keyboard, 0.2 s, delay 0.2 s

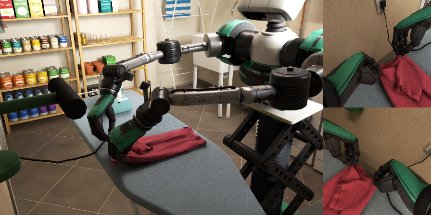R -179 447 837, 27 94 -22, -71 4 -70, 0, tips 16 43 122, 22 57 125, 5 55 124, -12 51 122, -28 53 109. L -120 451 745, -3 94 34, 97 -6 25, 0, tips 16 -45 122, 21 -58 125, 4 -54 124, -12 -52 121, -28 -54 109. Base. Camera 1388, -1 38 92, 100 2 0

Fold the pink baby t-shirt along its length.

R> a5 r1 s3 L> a5 r1 s3
